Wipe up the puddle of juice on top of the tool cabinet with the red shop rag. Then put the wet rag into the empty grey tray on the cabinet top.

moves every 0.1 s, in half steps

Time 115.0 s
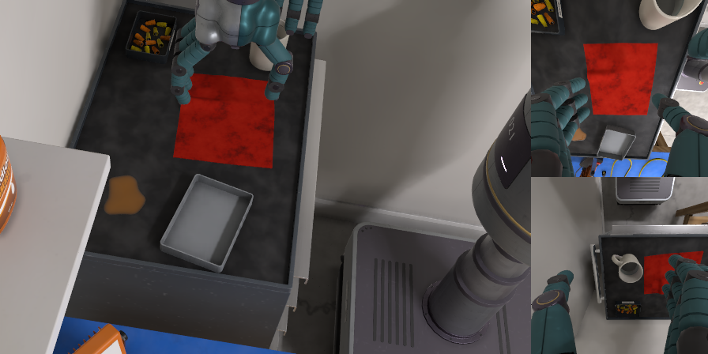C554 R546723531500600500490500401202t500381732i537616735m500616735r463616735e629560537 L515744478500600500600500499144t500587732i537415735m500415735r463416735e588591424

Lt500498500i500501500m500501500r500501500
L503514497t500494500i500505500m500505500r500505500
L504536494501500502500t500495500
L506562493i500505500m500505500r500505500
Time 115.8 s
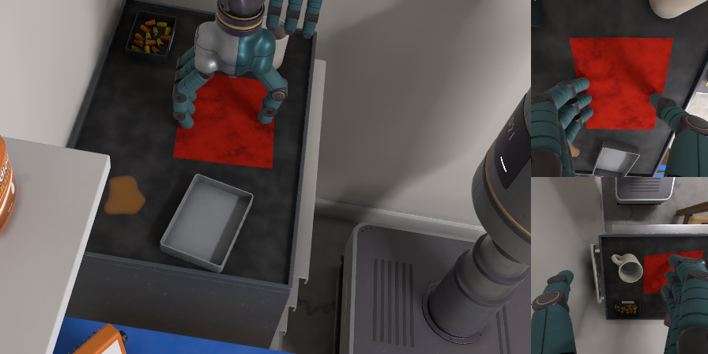C554 R545723531500600500490500401202t500381732i537616735m500616735r463616735e629560537 L515762477499600499600501499129t500582732i537425735m500425735r463425735e584600427

L503526497t500496500i500505500m500505500r500505500
L506520498t500495500i500506500m500505500r500505500
Lt500494500m500505500r500505500
Lt500493500i500506500m500505500r500505500
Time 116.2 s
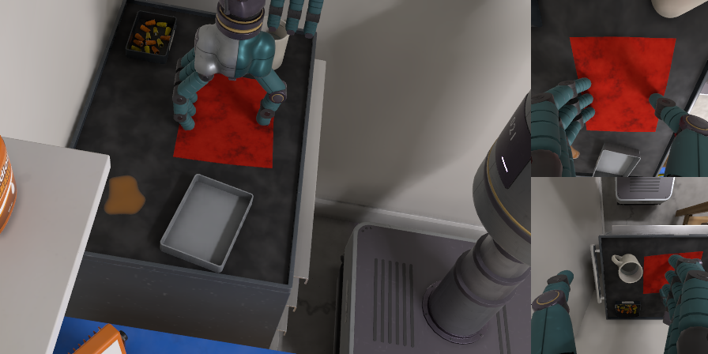C554 R546723531500600500490500401202t500381732i537616735m500616735r463616735e629560537 L515763477498600500600502499125t500581731i537428734m500428734r463429734e583602427

Li500506500m500506500r500505500
Lt500498501i500506501r500505501
L507516495t500498501i500506501m500506501r500505501
L507508495i500506501m500505501r500505501
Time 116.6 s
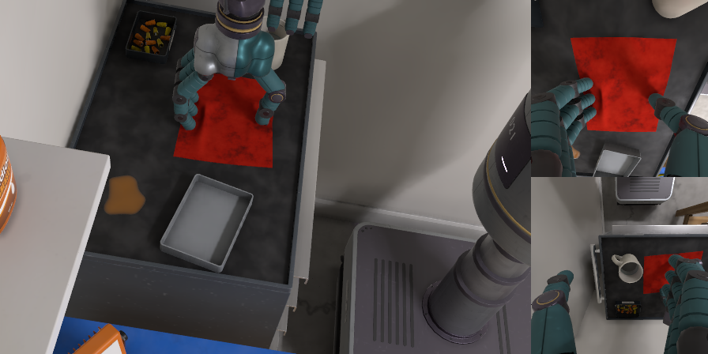C554 R546723531500600500490500401202t500381732i537616735m500616735r463616735e629561537 L514763477498600500600502499119t500580731i537432734m500433734r463432735e583602427

L507506497m500505501r500505500
L507506497i500505500m500505500r500505500
Li500505500m500505500r500505500
Li500505500m500505500r500505500
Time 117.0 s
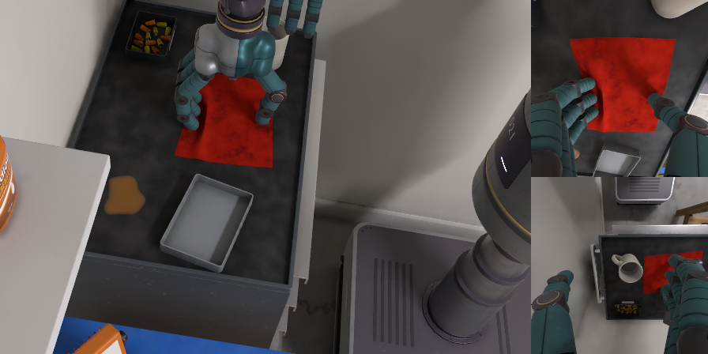C554 R546723531500600500490500401202t500381732i537616735m500616735r463616735e629561537 L515763477498600500600502499113t500579732i537437734m500437735r463437735e583601427

L505506496i500505500m500505500r500505500
Li500505500m500505500r500505500
Li500505500m500505500r500505500
Li500505500m500505500r500505500
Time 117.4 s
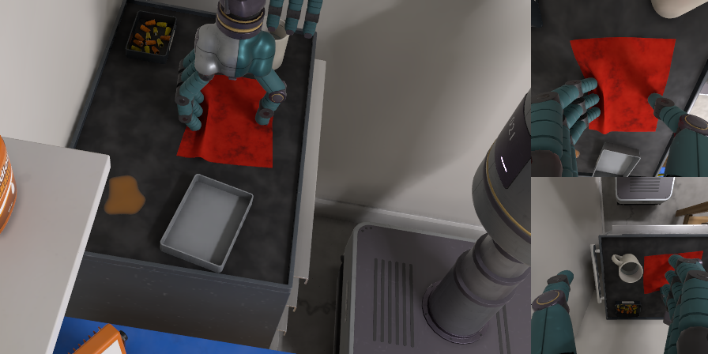C554 R546723531500600500490500401202t500381732i537616735m500616735r463616735e629560537 L515763477498600500600502499109t500579732i537441734m500442734r463442735e583601427

Li500505500m500505500r500505500
Li500505500m500505500r500505500
Li500505500m500505500r500505500
Li500505500m500505500r500505500
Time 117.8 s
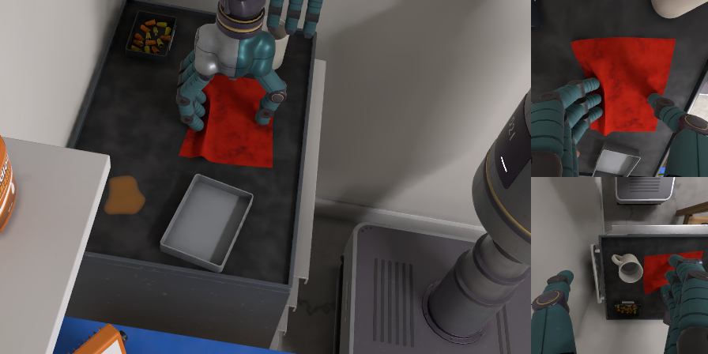C554 R546723531500600500490500401202t500381732i537616735m500616735r463616735e629560537 L515763477498600500600502499104t500579732i537446734m500446734r463446735e583601427

Lm500505500r500505500
Li500504500m500505500r500505500
Li500504500m500505500r500505500
Li500504500m500505500r500505500
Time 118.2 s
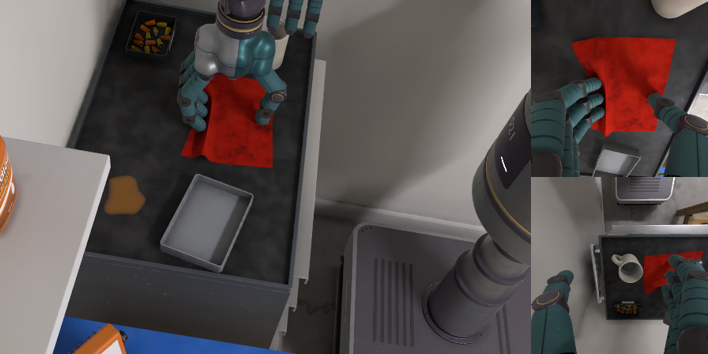C554 R546723531500600500490500401202t500381732i537616735m500616735r463616735e629560537 L515763477498600500600502499099t500579732i537450734m500452734r463452735e583601427

Li500504500m500505500r500505500
Li500504500m500505500r500505500
Li500504500m500504500r500505500
Li500504500m500504500r500505500
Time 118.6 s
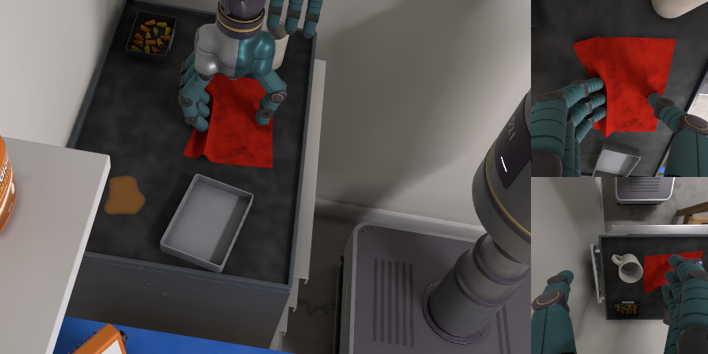C554 R546723531500600500490500401202t500381732i537616735m500616735r463616735e629560537 L515763477498600500600502499094t500579732i537454734m500457734r463457734e583601427

Li500504500m500504500r500505500
Lm500504500r500505500
Li500504500m500504500r500505500
Lm500504500r500504500
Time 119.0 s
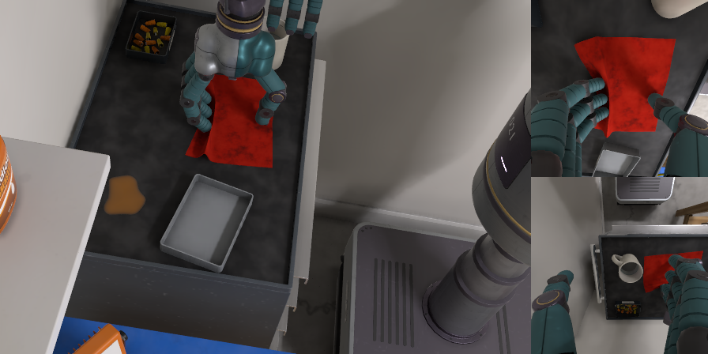C554 R546723531500600500490500401202t500381732i537616735m500616735r463616735e629560537 L515763477498600500600502499090t500579732i537457734m500461734r463463734e583601427

Li500504500m500504500r500504500
Lm500504500r500504500
Li500503500r500504500
Li500503501m500504501r500504501
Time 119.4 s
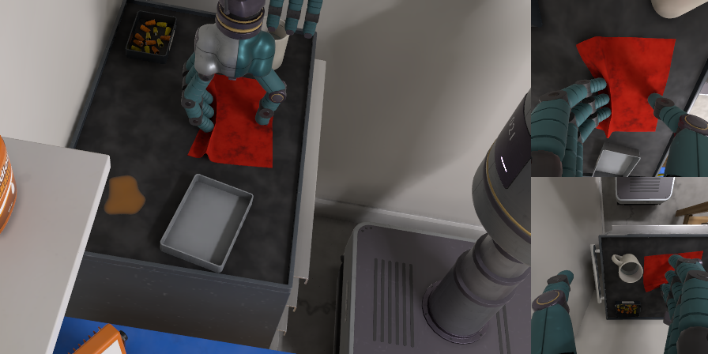C554 R546723531500600500490500401202t500381732i537616735m500616735r463616735e629560537 L515763477498600500600502499086t500579732i537460734m500465734r463467734e583601427

L505504496i500503501r500504501
Li500503500m500504500r500504500
Li500504500m500505500r500505500
Li500504500m500505500r500505500
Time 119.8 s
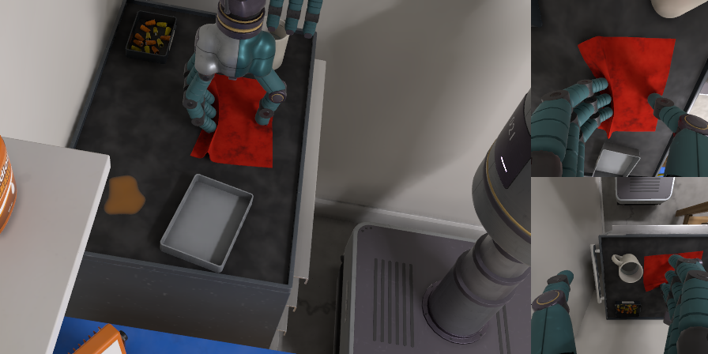C554 R546723531500600500490500401202t500381732i537616735m500616735r463616735e629560537 L515763477498600500600502499080t500578732i537464734m500470734r463472734e584601427

Lm500504500r500505500
Li500504500m500504500r500505500
Lm500504500r500505500
Li500504500m500504500r500505500
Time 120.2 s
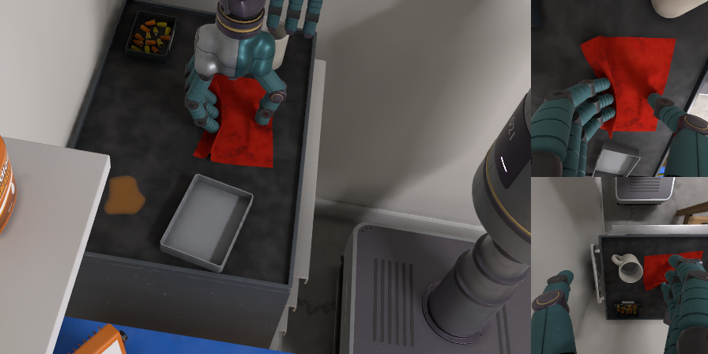C554 R546723531500600500490500401202t500381732i537616735m500616735r463616735e629560537 L515763477498600500600502499075t500578732i537468734m500475734r463478734e583601427

Lm500504500r500504500
Li500503501m500504501r500504500
L505502496i500503501r500504500
Li500503501m500504501r500504501
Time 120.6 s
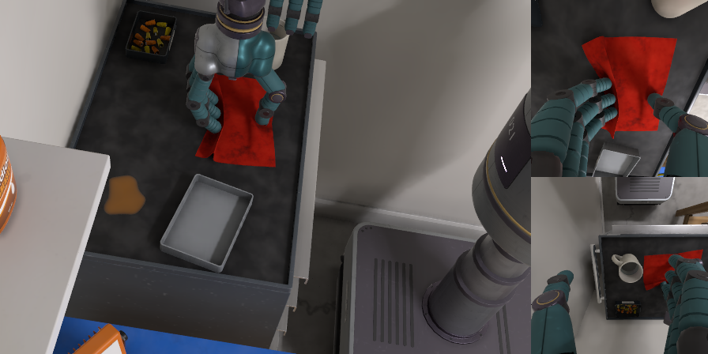C554 R546723531500600500490500401202t500381732i537616735m500616735r463616735e629560537 L515763477498600500600502499071t500578732i537471734m500479734r463482734e583601427

Li500504500m500505500r500504500
Li500505500m500505500r500505500
Lm500505500r500505500
Li500504500m500505500r500505500
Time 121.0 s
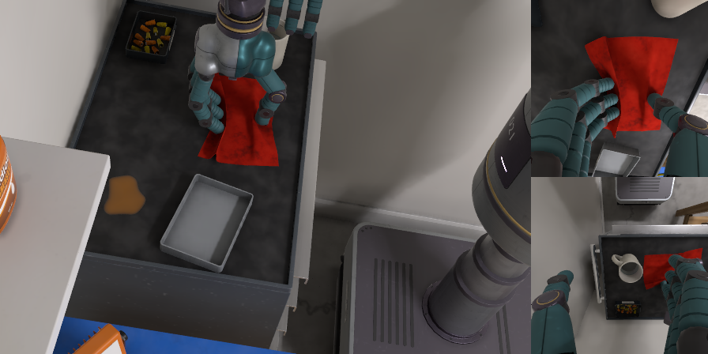C554 R545723531500600500490500401202t500381732i537616735m500616735r463616735e629560537 L515763477498600500600502499066t500578732i537476734m500484734r463488734e584601427

Li500504500m500504500r500505500
Li500504500m500504500r500505500
Li500504500m500504500r500505500
L504502498m500504500
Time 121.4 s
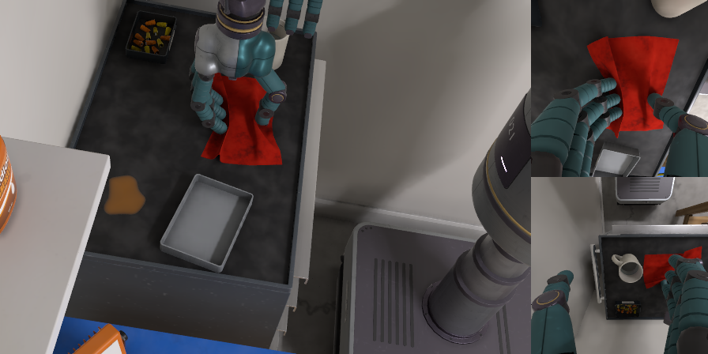C554 R546723531500600500490500401202t500381732i537616735m500616735r463616735e629560537 L515763477498600500600502499060t500578732i537481734m500490734r463494734e584601427

Li500503500m500504500
Li500503501m500504501
Li500503501
Li500503501
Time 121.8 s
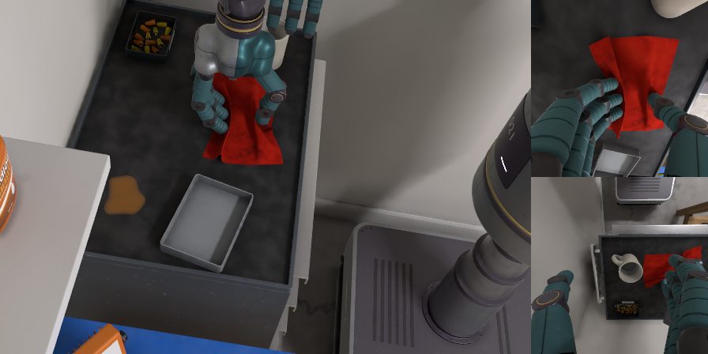C554 R546723531500600500490500401202t500381732i537616735m500616735r463616735e629560537 L515763477498600500600502499055t500578732i537485734m500495734r463496734e583601427

Li500504500m500501500
Li500504500
Li500504500
Li500504500
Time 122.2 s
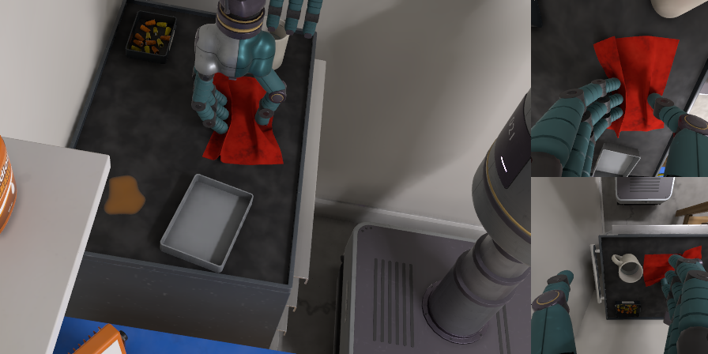C554 R545723531500600500490500401202t500381732i537616735m500616735r463616735e629560537 L515763477498600500600502499054t500578732i537490734m500496734r463496734e584601427

Li500504500
hold
Lt500499500i500499500
Lt500489500i500502499m500504498r500504498
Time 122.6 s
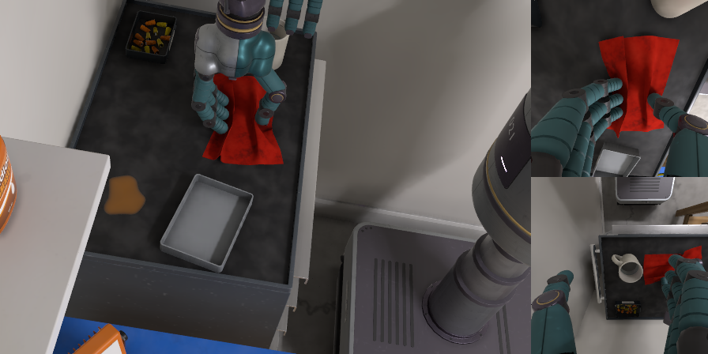C554 R546723531500600500490500401202t500381732i537616735m500616735r463616735e629560537 L515763477498600500600502499054t500578732i537493734m500496734r463496734e583601427

Lt500478499i500507497m500509496r500509496
L503500497t500470497i500511495m500512494r500513494
Lt500473497i500512496
Lt500478497i500510497m500505498r500505498
